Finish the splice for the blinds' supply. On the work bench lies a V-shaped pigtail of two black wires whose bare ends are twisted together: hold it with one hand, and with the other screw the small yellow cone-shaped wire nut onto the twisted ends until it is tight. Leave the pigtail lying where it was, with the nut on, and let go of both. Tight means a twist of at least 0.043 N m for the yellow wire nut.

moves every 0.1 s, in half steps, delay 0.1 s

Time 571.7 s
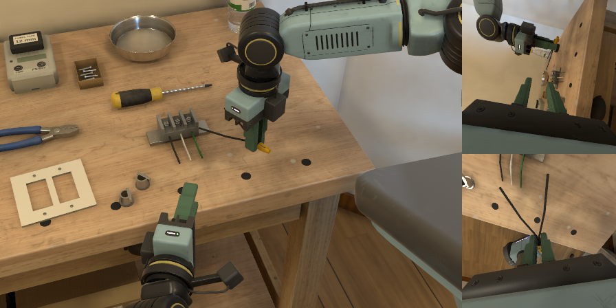C545 R516684439499600500570501571010e589617426 L488673399515500599499600500030e464650275

R553536544499552498500
R551544540498550496500
R546556534494546497500
R536558524491534496500
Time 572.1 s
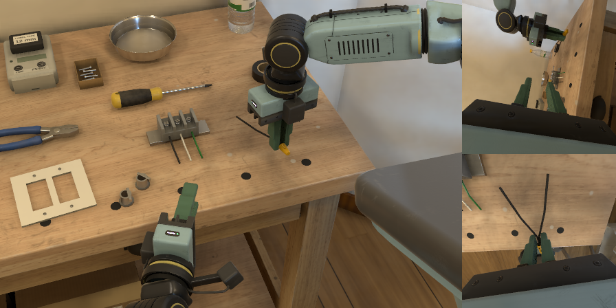C545 R526693447500600498590501544010e595621427 L488673399515501599499600500030e464650275

R521550514494518497500
R507534505
R501520502500502500500
R500510500
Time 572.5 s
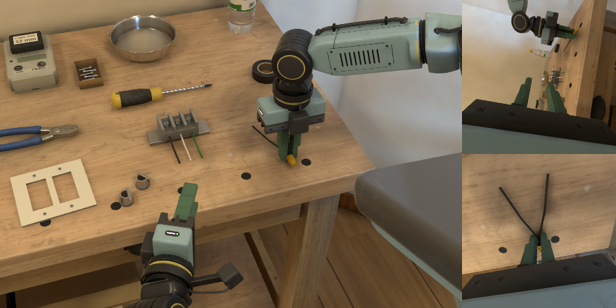C545 R530703450502600494595500532010e596626429 L488673399515501599499600500030e464650275

hold
hold
hold
R500500500500500500518
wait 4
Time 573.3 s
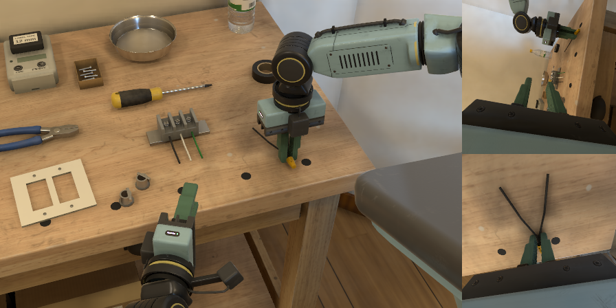C545 R530703450502600494595500531010e596626429 L488673399515501599499600500030e464650275

hold
hold
hold
R500494500
R500486500
